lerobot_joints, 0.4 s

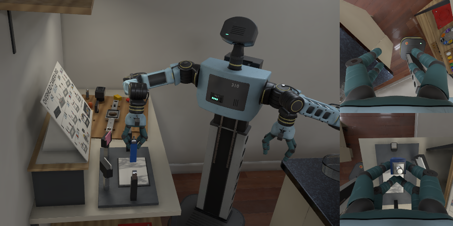R joints 70 47 -56 94 -107 94 -86, 561 -227 246, 25 12 -96, 58 -81 5, 19, tips 19 -15 130, 19 20 131, -19 5 130, -19 -4 131. L joints 82 79 -61 126 -78 108 -41, 361 301 300, 0 0 -100, 0 -100 0, 60, tips 19 38 131, 19 -38 131, -19 -37 131, -19 38 131. Torso joints 728. Base. Camera 1510 353 978, -81 -37 -46, -46 89 9
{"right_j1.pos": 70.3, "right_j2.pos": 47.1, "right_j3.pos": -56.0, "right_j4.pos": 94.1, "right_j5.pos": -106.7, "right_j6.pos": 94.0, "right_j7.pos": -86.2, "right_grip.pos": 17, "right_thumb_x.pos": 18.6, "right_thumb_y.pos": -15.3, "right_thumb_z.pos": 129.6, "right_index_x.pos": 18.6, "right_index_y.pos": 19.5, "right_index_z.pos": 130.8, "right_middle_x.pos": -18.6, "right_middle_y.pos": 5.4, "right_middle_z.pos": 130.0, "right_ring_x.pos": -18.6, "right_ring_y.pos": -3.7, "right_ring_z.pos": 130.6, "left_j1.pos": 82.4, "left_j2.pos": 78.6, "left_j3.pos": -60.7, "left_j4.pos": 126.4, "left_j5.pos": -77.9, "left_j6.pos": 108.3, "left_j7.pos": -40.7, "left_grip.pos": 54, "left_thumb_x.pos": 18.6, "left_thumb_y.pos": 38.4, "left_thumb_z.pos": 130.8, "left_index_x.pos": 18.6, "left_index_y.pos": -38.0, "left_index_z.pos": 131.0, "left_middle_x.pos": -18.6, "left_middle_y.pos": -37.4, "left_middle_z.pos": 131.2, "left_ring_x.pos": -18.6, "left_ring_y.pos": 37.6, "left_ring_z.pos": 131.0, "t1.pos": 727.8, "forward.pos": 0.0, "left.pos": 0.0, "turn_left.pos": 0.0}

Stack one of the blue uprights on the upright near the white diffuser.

{"right_j1.pos": 73.4, "right_j2.pos": 37.9, "right_j3.pos": -58.6, "right_j4.pos": 83.5, "right_j5.pos": -110.3, "right_j6.pos": 92.6, "right_j7.pos": -87.4, "right_grip.pos": 4, "right_thumb_x.pos": 18.6, "right_thumb_y.pos": 11.3, "right_thumb_z.pos": 116.0, "right_index_x.pos": 18.6, "right_index_y.pos": -25.5, "right_index_z.pos": 97.9, "right_middle_x.pos": -18.6, "right_middle_y.pos": -32.9, "right_middle_z.pos": 96.0, "right_ring_x.pos": -18.6, "right_ring_y.pos": 36.2, "right_ring_z.pos": 94.3, "left_j1.pos": 82.4, "left_j2.pos": 78.7, "left_j3.pos": -60.6, "left_j4.pos": 126.4, "left_j5.pos": -77.9, "left_j6.pos": 108.2, "left_j7.pos": -40.7, "left_grip.pos": 54, "left_thumb_x.pos": 18.6, "left_thumb_y.pos": 38.7, "left_thumb_z.pos": 130.8, "left_index_x.pos": 18.6, "left_index_y.pos": -37.3, "left_index_z.pos": 130.5, "left_middle_x.pos": -18.6, "left_middle_y.pos": -37.7, "left_middle_z.pos": 131.2, "left_ring_x.pos": -18.6, "left_ring_y.pos": 38.0, "left_ring_z.pos": 131.0, "t1.pos": 727.9, "forward.pos": 0.0, "left.pos": 0.0, "turn_left.pos": 0.0}
